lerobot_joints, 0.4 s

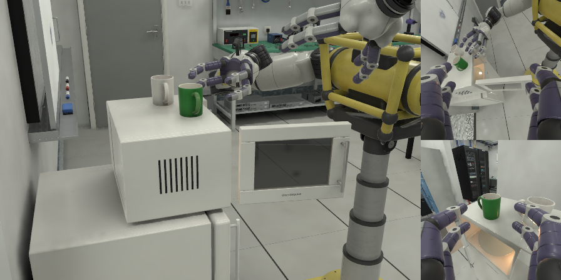R joints 68 45 -55 139 25 -65 149, 698 -84 1195, 84 53 -14, 53 -85 0, 124, tips 29 -75 235, 29 75 235, -29 75 235, -29 -74 235. L joints 83 58 -31 107 -50 91 -138, 529 293 1347, 7 -81 -59, -89 21 -39, 202, tips 29 117 235, 29 -117 234, -29 -117 234, -29 117 234. Torso joints 558. Camera 1284 1263 1540, -37 -86 -35, -92 40 -1
{"right_j1.pos": 67.7, "right_j2.pos": 44.5, "right_j3.pos": -55.3, "right_j4.pos": 139.3, "right_j5.pos": 25.3, "right_j6.pos": -65.4, "right_j7.pos": 149.0, "right_grip.pos": 62, "right_thumb_x.pos": 29.5, "right_thumb_y.pos": -74.7, "right_thumb_z.pos": 234.7, "right_index_x.pos": 29.5, "right_index_y.pos": 75.0, "right_index_z.pos": 234.8, "right_middle_x.pos": -29.5, "right_middle_y.pos": 75.1, "right_middle_z.pos": 234.8, "right_ring_x.pos": -29.5, "right_ring_y.pos": -74.5, "right_ring_z.pos": 234.8, "left_j1.pos": 83.0, "left_j2.pos": 57.7, "left_j3.pos": -31.2, "left_j4.pos": 106.7, "left_j5.pos": -50.0, "left_j6.pos": 91.5, "left_j7.pos": -138.0, "left_grip.pos": 100, "left_thumb_x.pos": 29.5, "left_thumb_y.pos": 116.9, "left_thumb_z.pos": 234.5, "left_index_x.pos": 29.5, "left_index_y.pos": -116.9, "left_index_z.pos": 234.5, "left_middle_x.pos": -29.5, "left_middle_y.pos": -116.9, "left_middle_z.pos": 234.5, "left_ring_x.pos": -29.5, "left_ring_y.pos": 116.9, "left_ring_z.pos": 234.5, "t1.pos": 558.2}

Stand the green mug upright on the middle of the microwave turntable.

{"right_j1.pos": 66.8, "right_j2.pos": 42.8, "right_j3.pos": -56.3, "right_j4.pos": 136.7, "right_j5.pos": 22.3, "right_j6.pos": -63.5, "right_j7.pos": 148.6, "right_grip.pos": 54, "right_thumb_x.pos": 29.5, "right_thumb_y.pos": -69.7, "right_thumb_z.pos": 234.7, "right_index_x.pos": 29.5, "right_index_y.pos": 65.1, "right_index_z.pos": 234.9, "right_middle_x.pos": -29.5, "right_middle_y.pos": 65.1, "right_middle_z.pos": 234.8, "right_ring_x.pos": -29.5, "right_ring_y.pos": -69.5, "right_ring_z.pos": 234.8, "left_j1.pos": 82.9, "left_j2.pos": 57.8, "left_j3.pos": -31.2, "left_j4.pos": 106.7, "left_j5.pos": -50.1, "left_j6.pos": 91.4, "left_j7.pos": -138.0, "left_grip.pos": 100, "left_thumb_x.pos": 29.5, "left_thumb_y.pos": 116.9, "left_thumb_z.pos": 234.5, "left_index_x.pos": 29.5, "left_index_y.pos": -116.9, "left_index_z.pos": 234.5, "left_middle_x.pos": -29.5, "left_middle_y.pos": -116.9, "left_middle_z.pos": 234.5, "left_ring_x.pos": -29.5, "left_ring_y.pos": 116.9, "left_ring_z.pos": 234.5, "t1.pos": 558.1}
